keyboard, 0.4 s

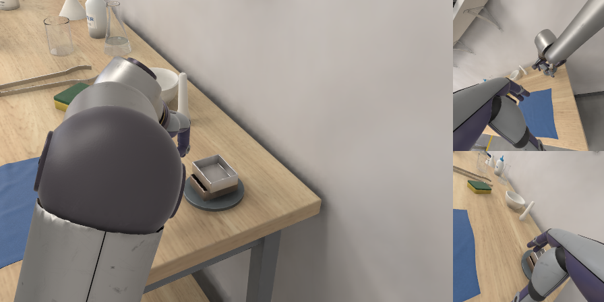R -92 510 661, 0 100 3, 33 -3 94, 106, tips 16 -12 136, 28 115 137, 6 116 138, -11 31 88. L -355 321 455, 0 100 0, -49 0 -87, 106, tips 17 12 136, 28 -115 137, 5 -116 138, -18 -116 134. Camera 606, 2 58 82, 100 -4 0

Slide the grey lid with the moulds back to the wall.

R> a21 f21 s12 k1 e15 j1
